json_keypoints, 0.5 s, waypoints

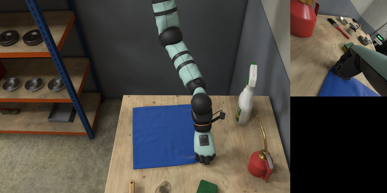R 539 216 17, 1 0 -100, 99 15 1, 0, tips 15 36 125, 21 51 126, 5 50 126, -11 47 121, -28 49 109. Base. Camera 1078 114 1004, -65 -13 -75, -9 99 -10
{"arm": {"points": [538.0, 215.7, 136.7, 529.4, 214.2, 16.6, 549.2, 217.1, 16.8], "thumb": [15.1, 35.8, 124.5], "index": [20.7, 50.9, 125.8], "middle": [5.0, 50.3, 126.1], "ring": [-10.7, 46.9, 121.2], "little": [-28.4, 48.8, 109.2]}, "base": [0.0, 0.0, 0.000]}

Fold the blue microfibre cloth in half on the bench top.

{"arm": {"points": [526.0, 212.3, 160.9, 517.2, 210.7, 40.8, 537.0, 213.6, 41.0], "thumb": [19.9, 70.6, 107.8], "index": [18.7, 30.0, 115.8], "middle": [5.0, 37.7, 119.5], "ring": [-10.3, 46.7, 121.1], "little": [-28.3, 48.7, 109.2]}, "base": [0.1, 0.1, 0.000]}
